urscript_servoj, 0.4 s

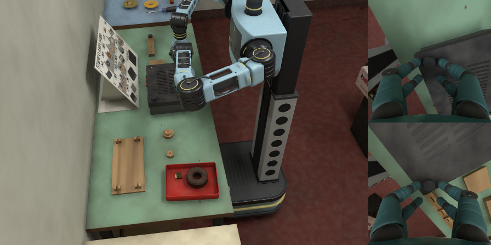R joints 61 71 -76 138 74 -88 98, 324 -222 918, 0 0 -100, 85 -52 0, 31, tips 19 -24 131, 19 24 131, -19 22 131, -19 -22 131. L joints 84 23 -97 118 80 -85 -101, 329 14 919, 0 0 -100, 96 -29 0, 32, tips 19 24 131, 19 -24 131, -19 -22 131, -19 22 131. Torso joints 720. Base. Camera 428 1248 2030, -5 -68 -73, -99 11 -4
servoj([1.0594, 1.2449, -1.3179, 2.4123, 1.2891, -1.5332, 1.7028]) # right
rq_move(184) # right
set_thumb([0.019, -0.024, 0.131]) # right
set_index([0.019, 0.024, 0.131]) # right
set_middle([-0.019, 0.022, 0.131]) # right
set_ring([-0.019, -0.022, 0.131]) # right
servoj([1.4575, 0.4045, -1.6951, 2.0670, 1.3975, -1.4757, -1.7626]) # left
rq_move(183) # left
set_thumb([0.019, 0.024, 0.131]) # left
set_index([0.019, -0.024, 0.131]) # left
set_middle([-0.019, -0.022, 0.131]) # left
set_ring([-0.019, 0.022, 0.131]) # left
set_torso([0.720])
set_base([0.000, 0.000, 0.0000])

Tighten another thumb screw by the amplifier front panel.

servoj([1.1380, 1.2038, -1.3757, 2.3369, 1.3161, -1.5256, 0.5259]) # right
set_thumb([0.019, -0.023, 0.131]) # right
set_middle([-0.019, 0.023, 0.131]) # right
set_ring([-0.019, -0.023, 0.131]) # right
servoj([1.3900, 0.4247, -1.6289, 2.0183, 1.3635, -1.5273, -0.6998]) # left
set_middle([-0.019, -0.024, 0.131]) # left
set_ring([-0.019, 0.023, 0.131]) # left
set_base([0.000, 0.000, 0.0001])
